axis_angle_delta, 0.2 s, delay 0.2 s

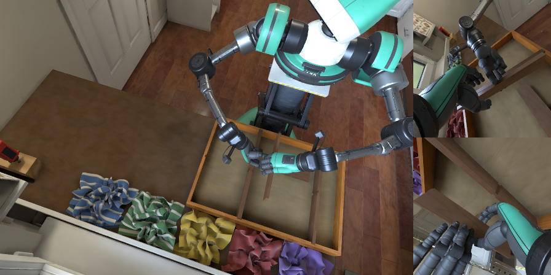R 484 -51 864, -1 100 0, 1 0 -100, 44, tips 16 13 124, 23 73 126, 6 73 125, -10 43 56, -22 42 51. L 520 -40 902, 0 0 -100, 0 100 0, 49, tips 15 -15 124, 21 -79 125, 4 -79 125, -12 -80 122, -28 -82 109. Base. Camera 943 -235 1764, -47 -8 -88, -30 95 7

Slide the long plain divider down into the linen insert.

right position: 0.0 0.0 0.0; rotation: -0.84 -0.51 -0.17 0.2; gripper: 2.9; thumb: 0.1 2.7 -0.5; index: -0.1 -1.3 -0.3; middle: 0.0 -1.2 -0.4; ring: 0.0 0.0 0.0; little: 0.1 -0.1 0.1
left position: -0.1 0.0 -1.1; gripper: 4.9; thumb: 0.0 0.0 0.0; index: 0.0 0.0 0.0; middle: 0.0 -0.1 0.0; ring: 0.0 0.0 0.0; little: 0.0 -0.1 0.0
base: 0.0 0.0 0.0
